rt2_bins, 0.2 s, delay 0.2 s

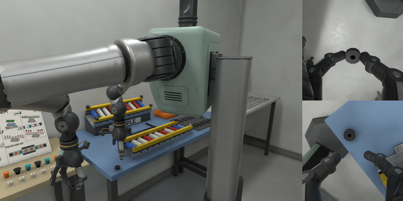R 384 -43 81, -1 -1 -100, 66 -75 0, 38, tips 0 -29 145, 23 102 130, 0 27 147, -23 103 129. L 363 276 115, 0 0 -100, -100 -1 0, 21, tips 0 21 144, 23 -81 144, 0 -18 146, -23 -78 145. Base. Camera -172 729 579, 44 -87 -23, -89 -45 0

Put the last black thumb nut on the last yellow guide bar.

0 128 128 127 128 128 129 179 128 128 128 128 128 128 128 128 128 128 128 128 128 127 128 128 128 128 242 128 128 128 128 128 128 128 128 128 128 128 128 128 128 128
